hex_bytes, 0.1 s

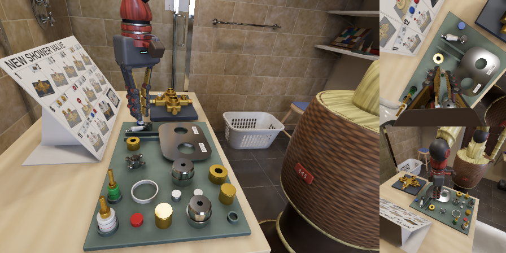R -112 230 455, -1 100 -1, 74 1 68, 13. Camera 372, 4 51 86, 100 -8 0

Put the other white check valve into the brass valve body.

8818E97EE800800800EE4
